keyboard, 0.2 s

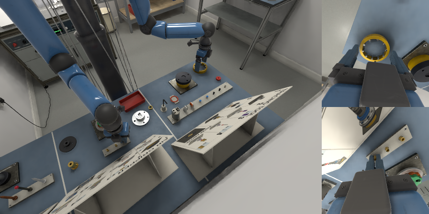R -210 649 272, -1 100 0, -100 -1 -5, 8. L 221 642 766, 0 100 0, -56 0 -83, 94. Base. Camera 680, -4 82 57, 100 5 0

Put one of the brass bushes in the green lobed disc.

R> r6 x8
